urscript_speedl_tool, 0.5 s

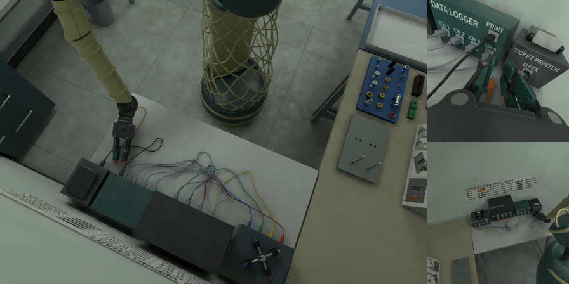R -382 1109 310, -13 34 -93, -99 0 14, 23. Base. Camera 1175, 2 95 32, 100 -2 0

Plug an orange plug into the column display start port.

speedl(in_tool([0.002, -0.008, -0.002, 0.00, 0.00, 0.00]), a=5)
rq_move(203)
set_base([0.000, 0.000, 0.000])
